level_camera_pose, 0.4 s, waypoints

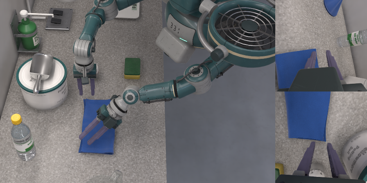R -159 1225 1038, 0 100 -1, -100 0 -2, 33. L -143 1215 816, -67 66 -32, -72 -68 11, 27. Camera 1278, 2 76 65, 100 -3 0
R460806509500600499400500498033 L464804454433566468428432511027

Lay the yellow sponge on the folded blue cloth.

R476801523500600500400500498053 L482796459444578472418442504030
